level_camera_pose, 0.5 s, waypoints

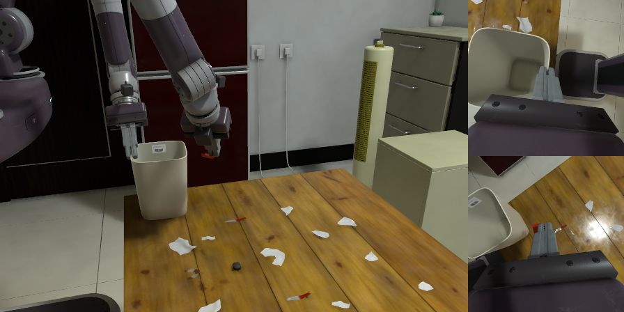R -50 322 842, 11 82 56, 98 -1 -18, 1. L -258 354 906, 16 82 -55, -98 6 -19, 3. Camera 1092, -1 37 93, 100 2 0
R487580460511582556598499482001 L436589476516582445402506481003

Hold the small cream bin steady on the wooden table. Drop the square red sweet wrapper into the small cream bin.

R461580474495582557600500509000 L435589476516582445402506480000
